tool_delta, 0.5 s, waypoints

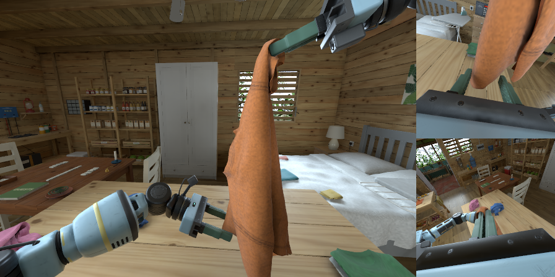R 129 -102 323, -84 35 42, 45 0 89, 3. L 54 327 373, 94 31 -15, -15 0 -99, 60. Base. Head 5 12. Camera 1342, 0 21 98, 100 0 0

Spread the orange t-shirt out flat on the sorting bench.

R501499500500500500498 L500500499500500500500 B500500500
